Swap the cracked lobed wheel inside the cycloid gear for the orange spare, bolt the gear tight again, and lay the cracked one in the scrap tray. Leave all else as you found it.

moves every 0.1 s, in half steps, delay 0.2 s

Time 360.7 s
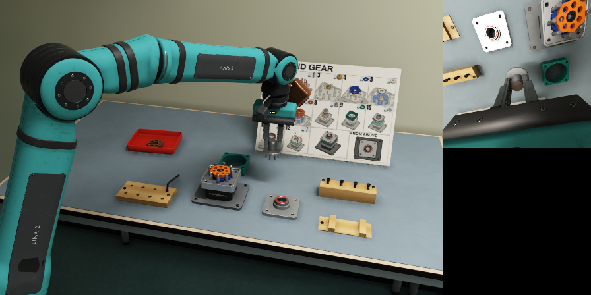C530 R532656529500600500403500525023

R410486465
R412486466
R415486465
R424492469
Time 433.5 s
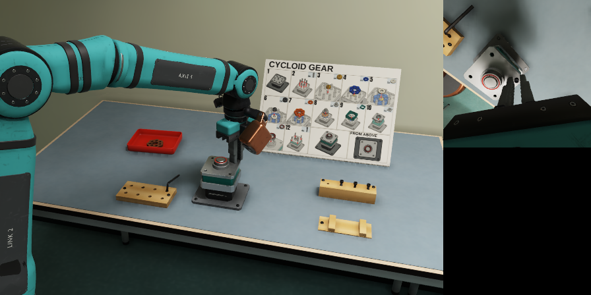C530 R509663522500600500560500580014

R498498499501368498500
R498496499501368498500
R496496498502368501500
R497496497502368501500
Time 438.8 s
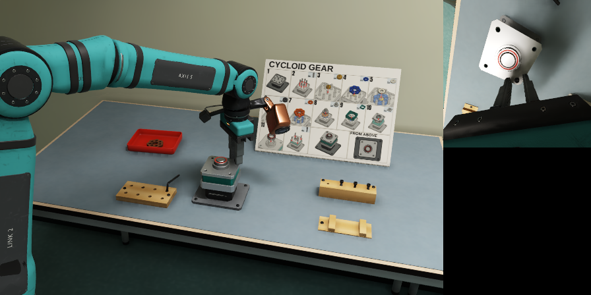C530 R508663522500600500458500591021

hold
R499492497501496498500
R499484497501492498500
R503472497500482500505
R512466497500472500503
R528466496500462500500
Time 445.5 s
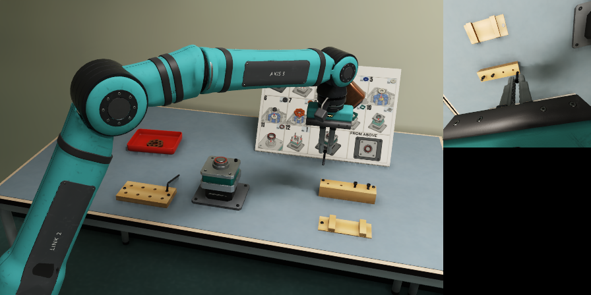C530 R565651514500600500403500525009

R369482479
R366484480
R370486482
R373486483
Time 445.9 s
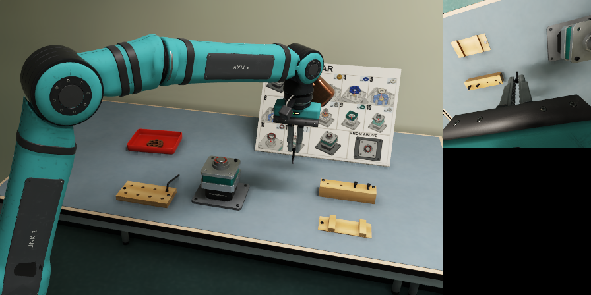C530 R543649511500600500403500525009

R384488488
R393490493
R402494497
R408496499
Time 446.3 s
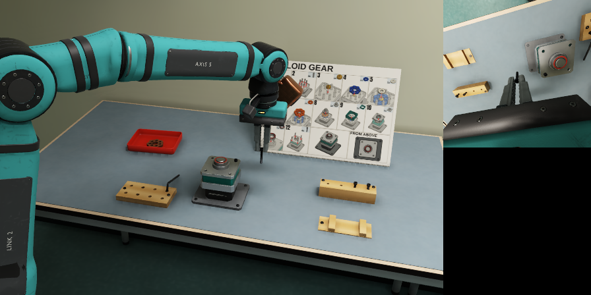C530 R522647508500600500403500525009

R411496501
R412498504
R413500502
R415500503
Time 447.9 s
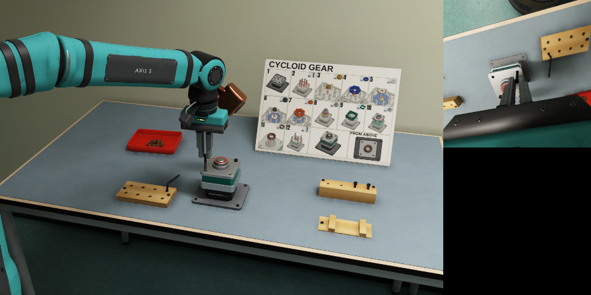C530 R488652510500600500403500525009

hold
R499500497
R499502497
R498504499
R498504499
R497504501
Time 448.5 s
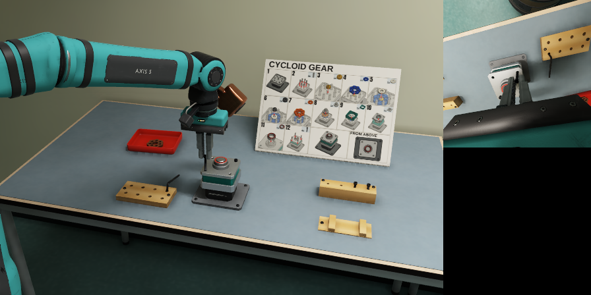C530 R488653509500600500403500525009

R498504499
R496502498
R496502498
R498500499
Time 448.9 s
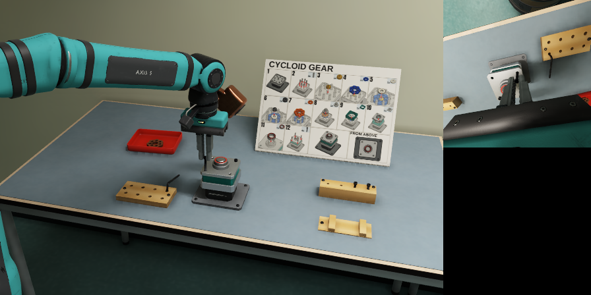C530 R488654510500600500403500525009

hold
hold
hold
R498502499
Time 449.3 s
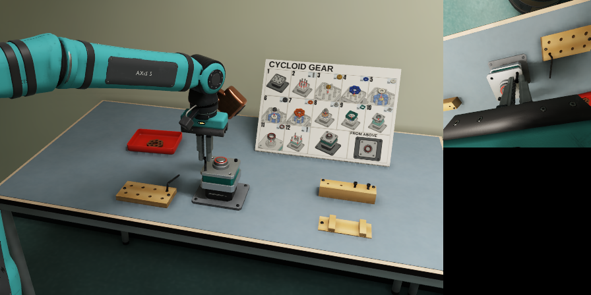C530 R488655510500600500403500525009

R498506499
R498510499
R499512497
R499516497
R497518497
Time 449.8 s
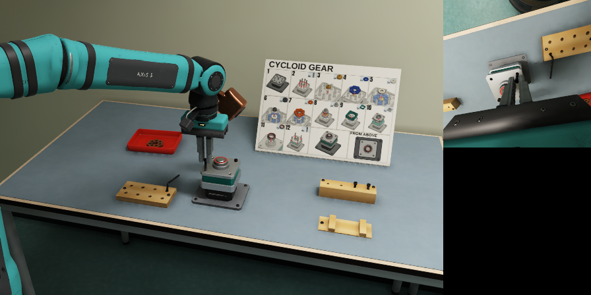C530 R488656510500600500403500525009

R496518498
R496516498
R496514498
R498512499
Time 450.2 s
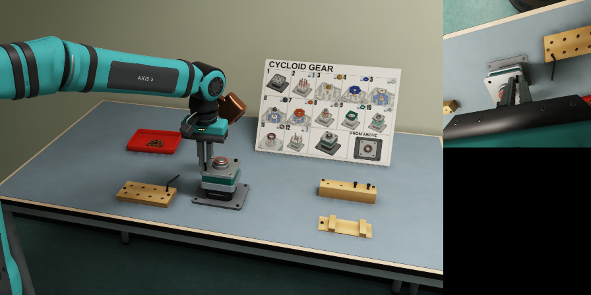C530 R488660510500600500403500525009

R498508499
R498506499
hold
R499502497
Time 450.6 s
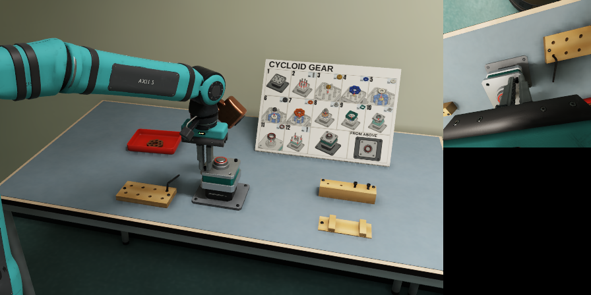C530 R488662510500600500403500525009

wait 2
R498502499500542500500
R498502499500586500500
R498502499500618500500
R498500499500630500500
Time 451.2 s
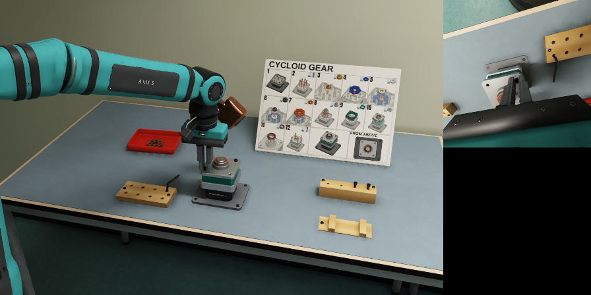C530 R488662510500600500404500530009

R498500499498632499500
R498500499498632499500
R498500499498632499500
R498500499498632499500
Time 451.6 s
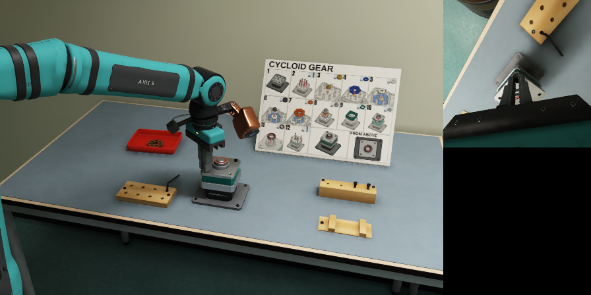C530 R488662510500600500447499585009

R499500497500634500500
R499500497500634500500
R499500497500634500500
R499500497498632499500
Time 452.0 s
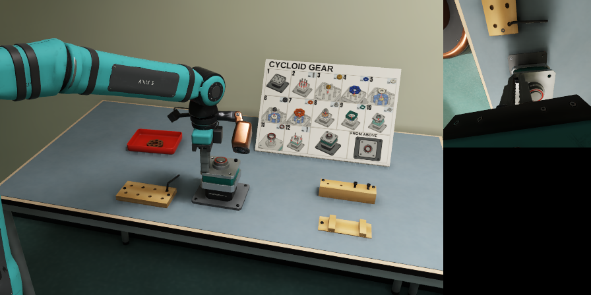C530 R488662510500600500522500598009

R497500497500632500500
R497500497500632500500
R496500498499634502500
R496500498499634502500
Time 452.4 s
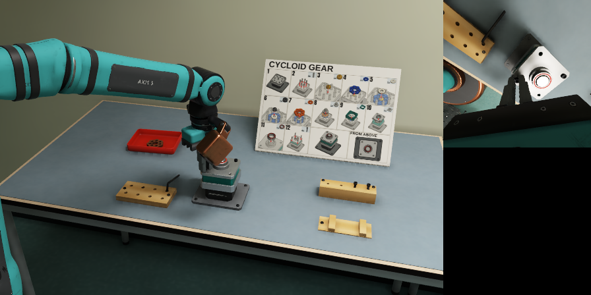C530 R488662510500600500584500554009

R498500499499632502500
R498498499500626500500
R498498499500590500500
hold
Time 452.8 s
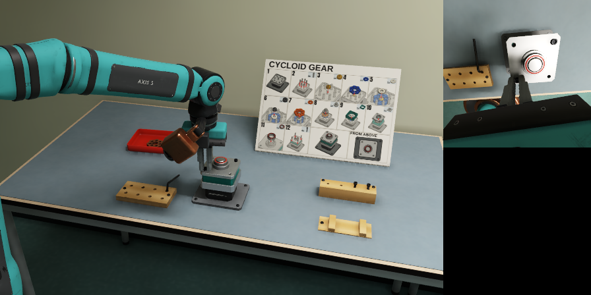C530 R488662510500600500598499480009

R498498499502516501500
hold
hold
hold
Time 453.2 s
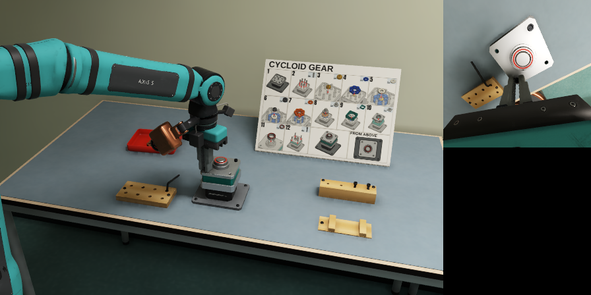C530 R488662510500600500583500444009

hold
R496498498500500500515
R496498498500500500505
R496496498500494500500
R499496497500460500500
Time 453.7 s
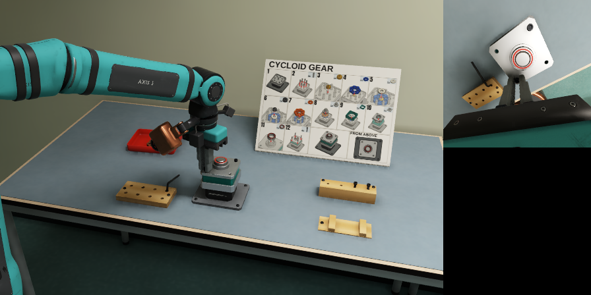C530 R488662510500600500583500444021

R499496497500420500500
R499498497500390500500
R498498499500378500500
R498498499500374500500
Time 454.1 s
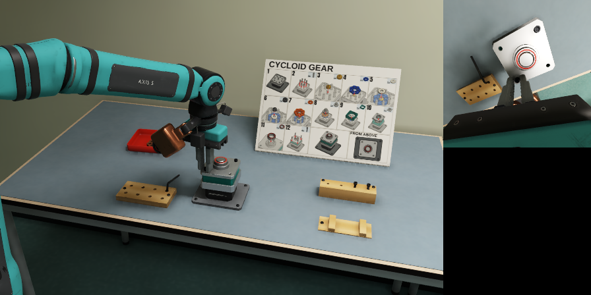C530 R488662509500600500592500461014

R498496499500374500500
R496496498501374498500
R496496498501374498500
R496496498501374498500
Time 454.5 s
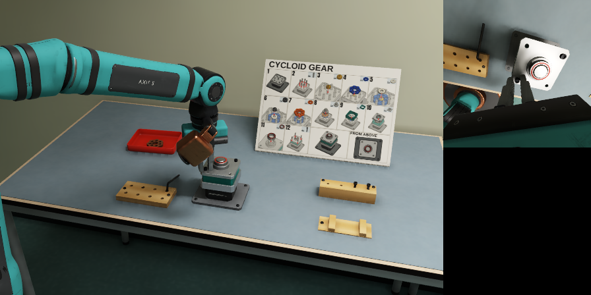C530 R488662510499600500595501532014

R498496499500374500500
R499498497500374500500
R499498497500374500500
R499498497501374498500
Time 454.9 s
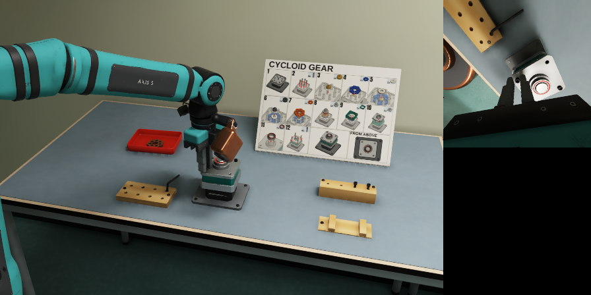C530 R488662510500600500548500588014

R498498499501380498500
R498498499500416500500
R498498499500456500500
hold
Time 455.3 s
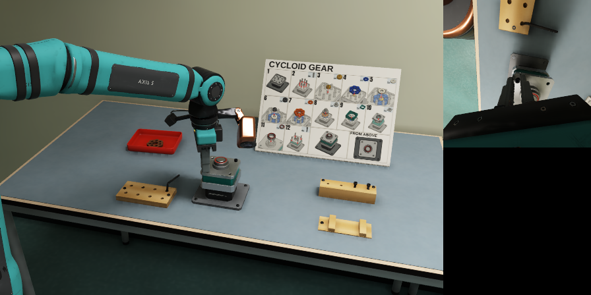C530 R488662510500600500477500597014

hold
hold
R498496499502500501500
hold
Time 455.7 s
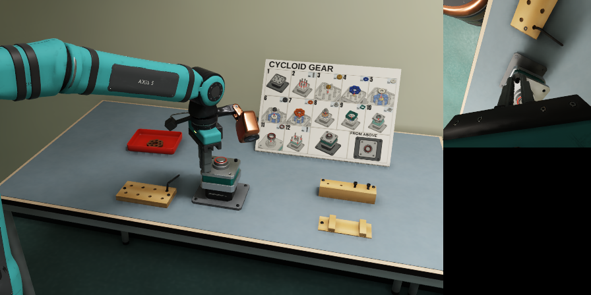C530 R488662510500600499458501591014

hold
hold
R496498498500454500500
R498498499500410500500
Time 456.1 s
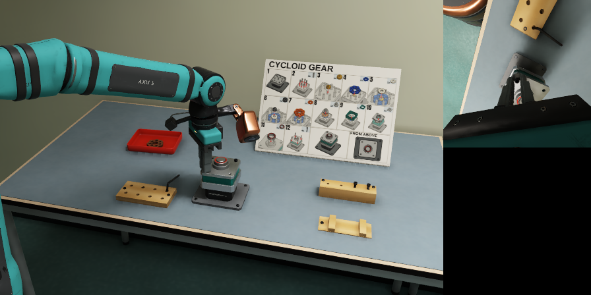C530 R488662510500600500458500591014

R498498499501376498500
R498498499501366498500
R497498497500362500500
R499498497500362500500
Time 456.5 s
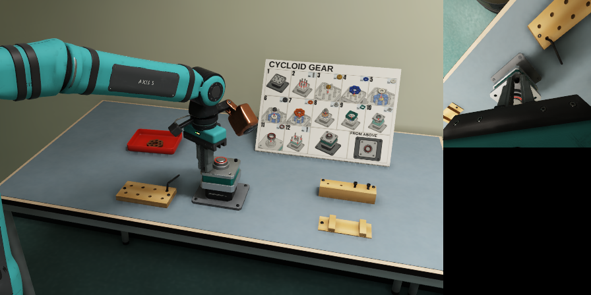C530 R488662510500600500420500560014

R498498499500362500500
R498498499502362501500
R498496499502362501500
R499496497500362500500
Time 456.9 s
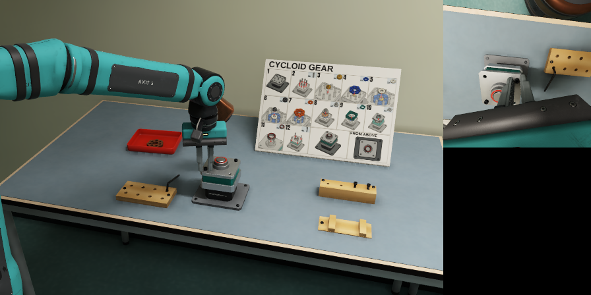C530 R488663510500600500402500483014

R498496499500362500500
R496498498500362500500
R498498499499364502500
R498498499499364502500
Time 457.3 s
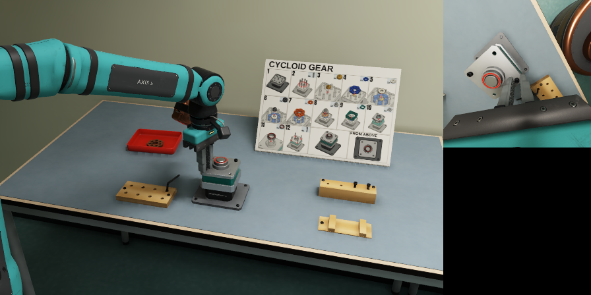C530 R488662509500600500445500416014

R498498499500362500500
R498498499500370500500
R499496497500408500500
R499496497498450499500
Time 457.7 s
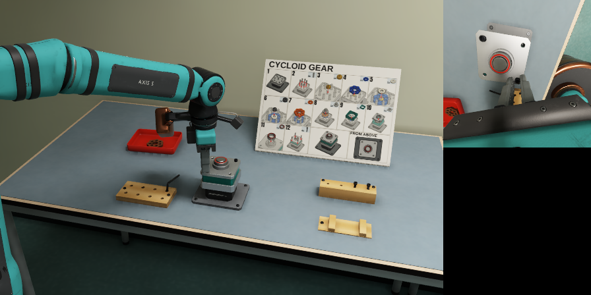C530 R488663510500600500522500403014

hold
R496498498500496500486
hold
R498498499
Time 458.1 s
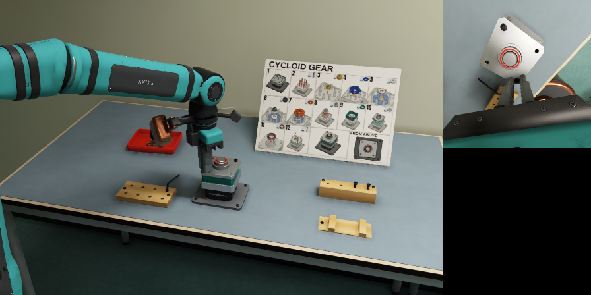C530 R488662509500600500552500414014

hold
R498498499500508500500
R498498499500544500500
R498498499500586500500
R498498499500616500500
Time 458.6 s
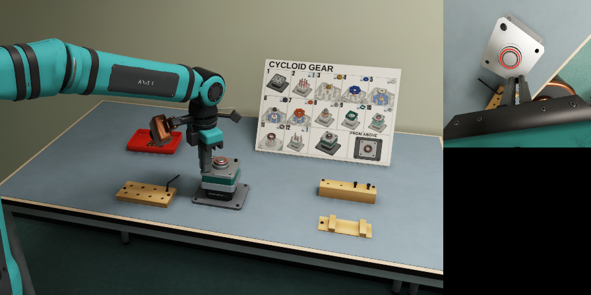C530 R488662509500600500551500414009

R498498499500628500500
R498498499501630498500
R498498499501632498500
R498498499501632498500
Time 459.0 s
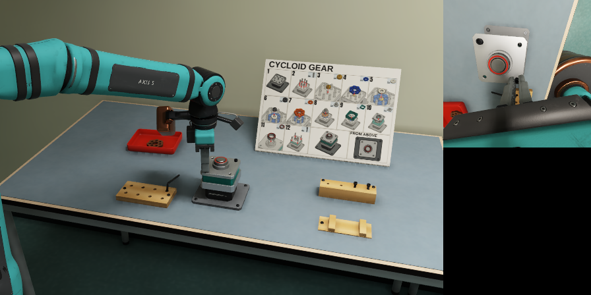C530 R488662509499600500495500400009

R498498499501632498500
R498498499501632498500
R498498499501632498500
R498498499500632500500
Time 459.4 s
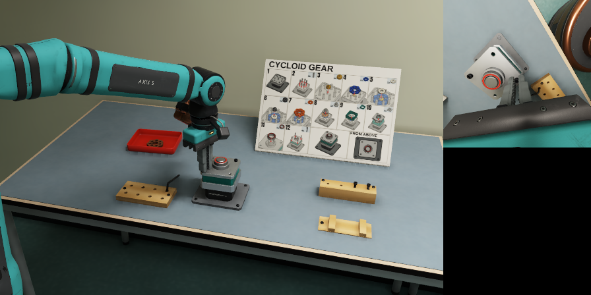C530 R488662510500600500427500432009

R497498497500632500500
R497498497500632500500
R497498497501632498500
R497498497498632499500
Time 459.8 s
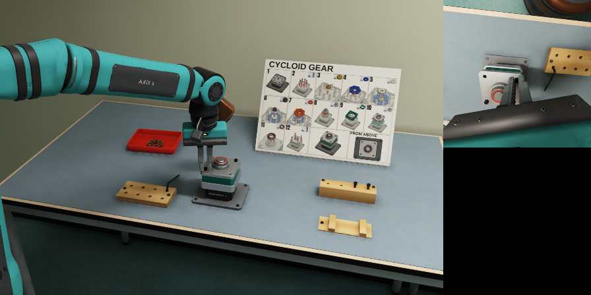C530 R488662510499600500400499503009

R496498498498632499500
R496498498498632499500
R496498498500632500500
R496498498500632500500
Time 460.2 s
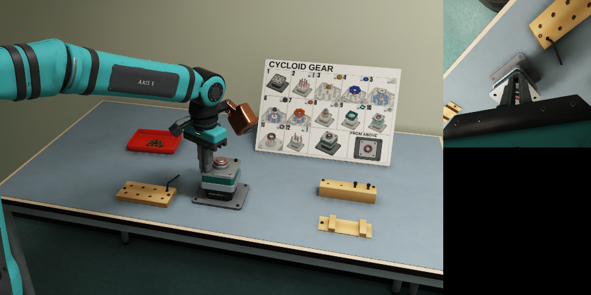C530 R488663510500600500431500573009

R495498497499632502500
R495498497499632502500
R495498497499632502500
R496498498499632502500
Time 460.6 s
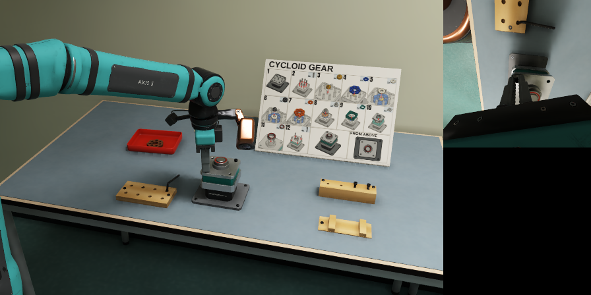C530 R488663510501600500502500600009

R496498498499632502500
R496498498499632502500
R496500498499632502500
R496500498500632500500
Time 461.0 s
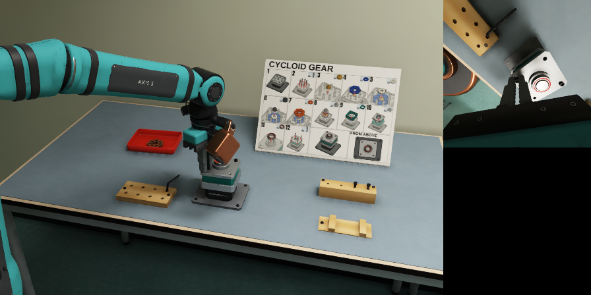C530 R488663510501600500572500569009

R496498498502632501500
R496500498502632501500
R496500498501624503500
R496498498501588503500
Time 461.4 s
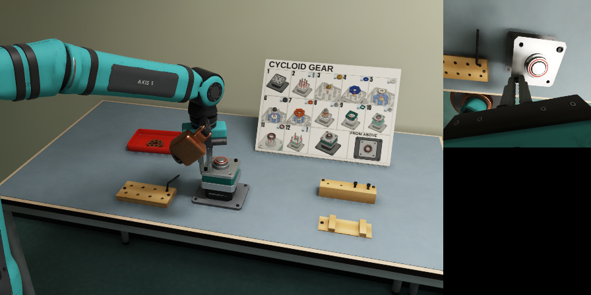C530 R488663510501600500600499499009

R496498498499548502500
hold
R498498499500504500500
hold
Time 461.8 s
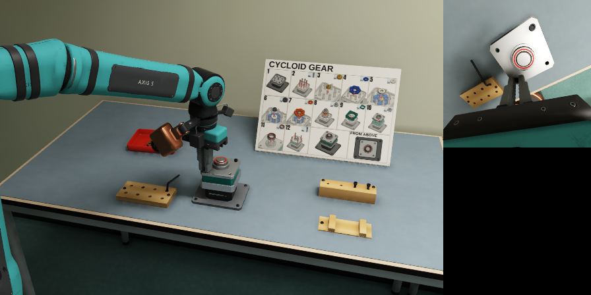C530 R488663509500600500583500445009

hold
R498498499500500500515
R498498499500500500505
hold
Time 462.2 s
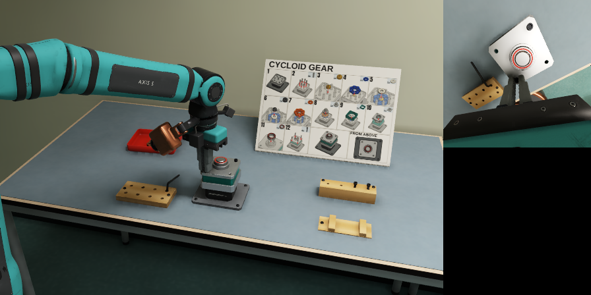C530 R488663509500600500582500443009

hold
hold
hold
R496498498500456500500
R496498498500412500500
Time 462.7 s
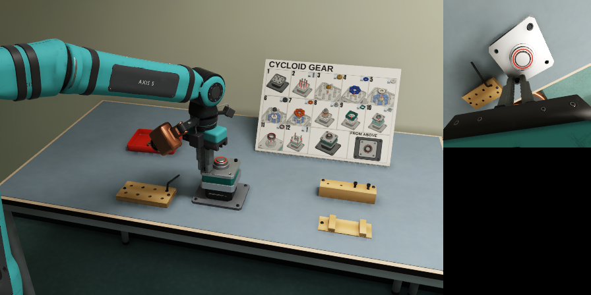C530 R488663510500600499582500443014

R498498499500380500500
R498498499500370500500
R499498497500368500500
R499496497500368500500
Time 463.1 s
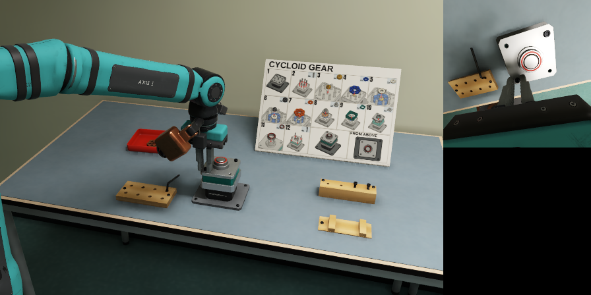C530 R488663510500600500598500479014

R499496497501368498500
R498496499501368498500
R496496498500368500500
R496496498500368500500
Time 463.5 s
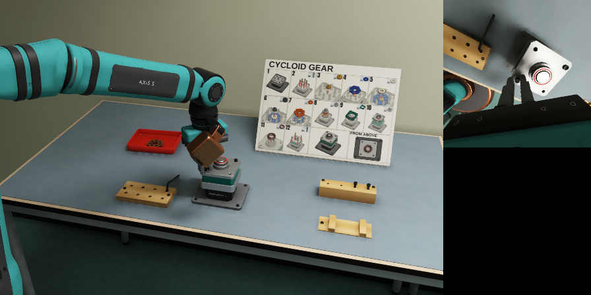C530 R488663510500600500584501554014

R498498499500368500500
R498498499503368499500
R498498499502368501500
R498496499502368501500
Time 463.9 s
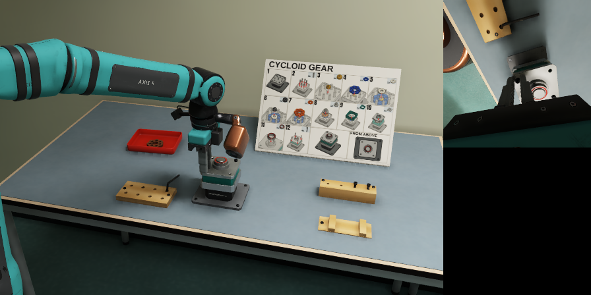C530 R488663510500600499522501597014

R499498497500368500500
R499498497501368498500
R499498497501368498500
R498496499502368501500
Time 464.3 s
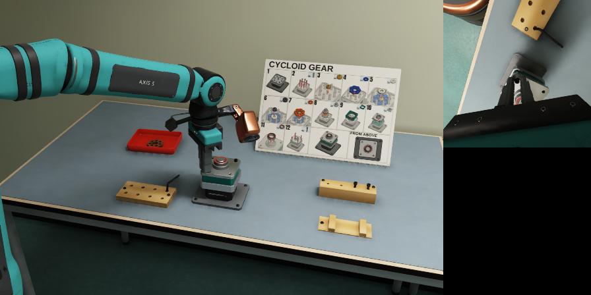C530 R488663510499600500447500585014

R498496499502368501500
R498496499502368501500
R498498499500368500500
R498498499500368500500
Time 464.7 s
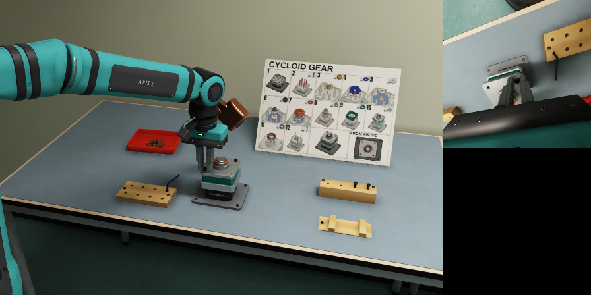C530 R488663510500600500403500523014

R498498499500368500500
R499496497500368500500
R497496497500368500500
R496498498500368500500
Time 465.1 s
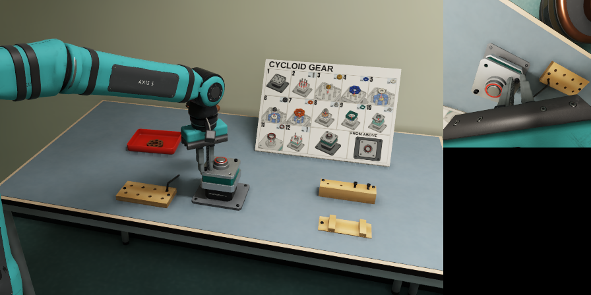C530 R488663510500600500414500448014

R496498498499368502500
R498498499499368502500
R498498499499368502500
R498498499500374500500
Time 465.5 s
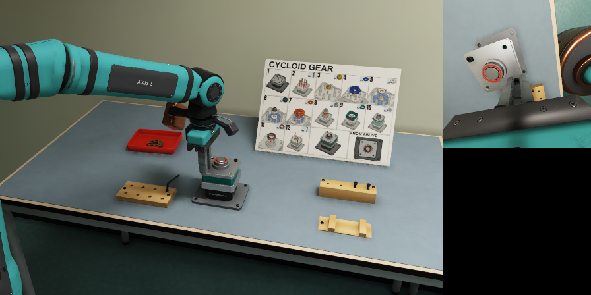C530 R488663509500600500475500403014

R498496499500410500500
hold
hold
R498498499500498500487
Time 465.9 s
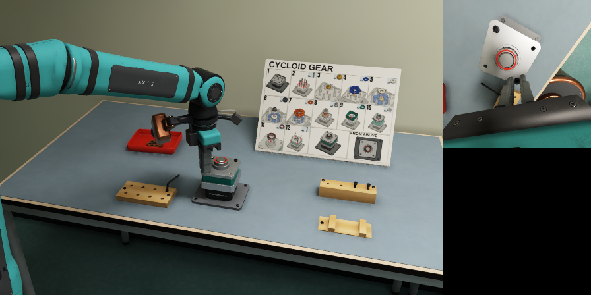C530 R488663509500600500545500411014

hold
hold
hold
R498498499500506500500
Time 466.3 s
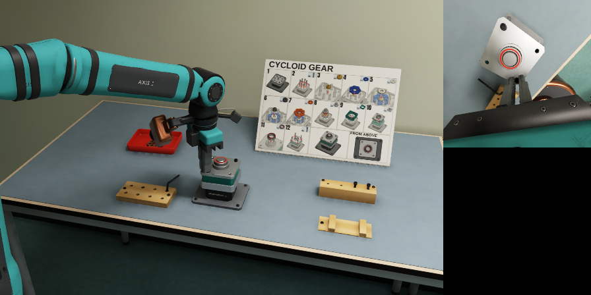C530 R488663509500600500551500414009

R498498499500542500500
R498498499500584500500
R498498499500616500500
R498498499500628500500
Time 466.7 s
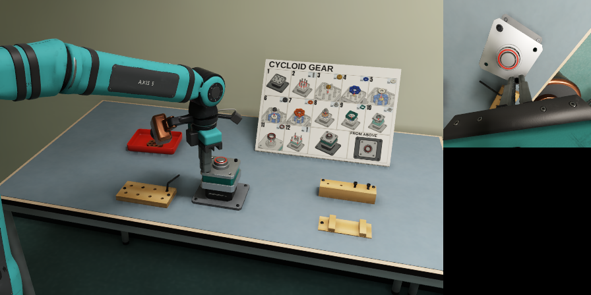C530 R488663509500600500540500408009

R498498499501632498500
R498498499501632498500
R498498499501632498500
R498498499501632498500
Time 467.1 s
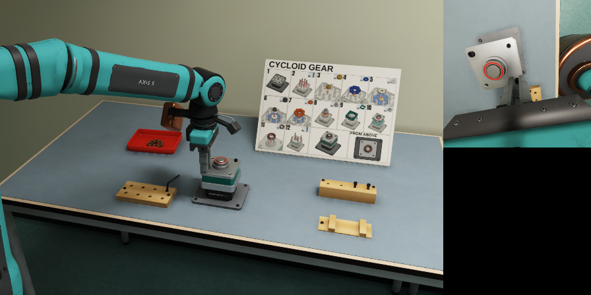C530 R488663510500600500467499406009

R498498499501632498500
R496498498501632498500
R497498497501632498500
R497498497500632500500
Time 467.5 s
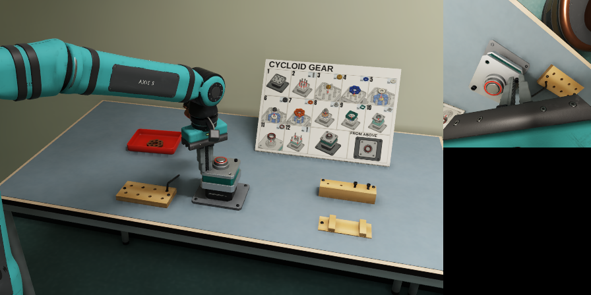C530 R488663510500600500410500456009

R497498497500632500500
R497498497500632500500
R497498497500632500500
R497498497498632499500
